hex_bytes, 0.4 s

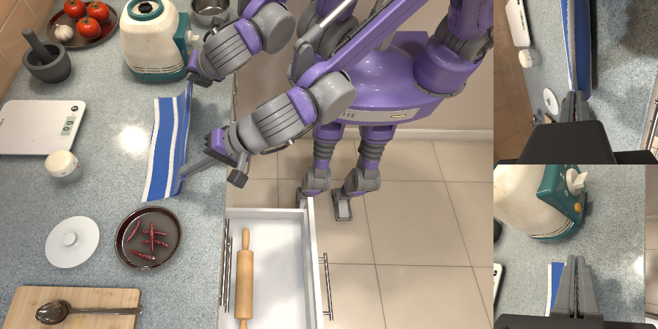R -146 579 594, -43 75 50, 87 49 2, 2. L -134 581 327, -75 66 -2, 66 75 2, 2. Camera 1090, -2 86 51, 100 2 0

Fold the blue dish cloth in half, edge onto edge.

7D9AB18458CE84A865EF07FDA9E773800800800FFF
